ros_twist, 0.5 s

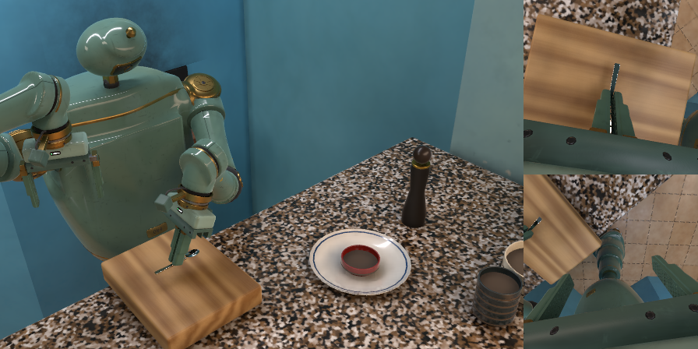R 305 -249 234, 0 0 -100, -42 -91 0, 110. L 451 -111 94, 0 -41 -91, -100 0 0, 4. Camera 1272 -524 851, -67 52 -53, 63 78 -3

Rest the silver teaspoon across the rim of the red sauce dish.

right_twist: {linear: {x: 0.000, y: 0.000, z: 0.000}, angular: {x: 0.00, y: 0.00, z: 0.00}}
right_gripper: {position: 0.110}
left_twist: {linear: {x: 0.100, y: 0.079, z: -0.001}, angular: {x: 0.00, y: -0.01, z: 0.27}}
left_gripper: {position: 0.000}
